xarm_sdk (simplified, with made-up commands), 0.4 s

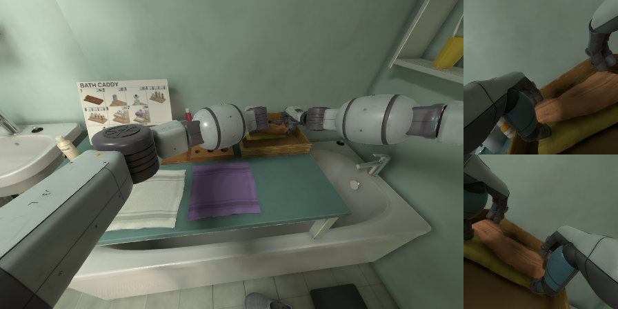R 965 -368 59, 42 1 -91, 91 1 42, 64, tips 21 14 153, 30 99 155, 6 98 155. L 997 -182 56, 42 0 -91, -91 -1 -42, 64, tips 21 -15 153, 30 -99 155, 6 -98 155. Base. Head -6 41. Camera 239 -8 528, 75 -7 -66, -10 -100 0
right.set_servo_cartesian([965.4, -368.3, 59.4, 155.2, 0.0, 90.8])
right.set_gripper_position(455)
right.move_thumb(21.3, 14.4, 153.5)
right.move_index(29.6, 98.7, 154.9)
right.move_middle(5.9, 98.1, 154.7)
left.set_servo_cartesian([996.8, -182.4, 56.3, -155.0, -0.1, -89.3])
left.set_gripper_position(454)
left.move_thumb(21.3, -14.6, 153.4)
left.move_index(29.6, -98.7, 155.1)
left.move_middle(5.8, -98.5, 154.8)
base.move(0.0, 0.0, 0.0)
head.move(-5.7, 41.4)

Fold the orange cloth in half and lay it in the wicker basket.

right.set_servo_cartesian([964.7, -369.0, 62.5, 155.1, 0.0, 90.7])
right.set_gripper_position(467)
right.move_thumb(21.2, 14.5, 153.0)
right.move_index(29.5, 101.1, 154.4)
right.move_middle(5.7, 101.1, 154.5)
left.set_servo_cartesian([993.4, -181.8, 58.8, -155.0, -0.1, -89.3])
left.set_gripper_position(467)
left.move_thumb(21.4, -14.7, 153.4)
left.move_index(29.4, -101.3, 154.9)
left.move_middle(6.1, -101.1, 154.7)
base.move(0.0, -0.1, 0.0)
